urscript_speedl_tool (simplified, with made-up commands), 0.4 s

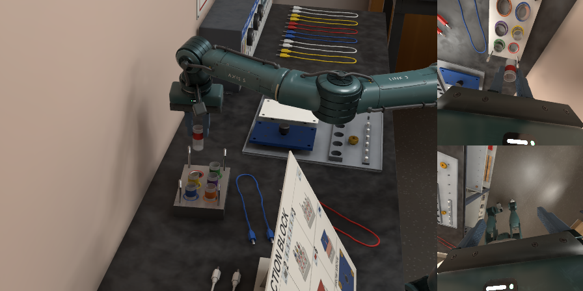R 780 562 1644, 0 100 0, 94 0 35, 110. L -34 740 1269, 3 98 21, -99 0 11, 24. Base. Camera 889, 1 52 85, 100 -2 0

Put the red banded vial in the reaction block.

right: speedl(in_tool([0.000, 0.000, 0.000, 0.00, 0.00, 0.00]), a=5)
right: rq_move(0)
left: speedl(in_tool([0.014, 0.007, -0.003, 0.00, -0.01, -0.02]), a=5)
left: rq_move(211)
set_base([0.000, 0.000, 0.000])
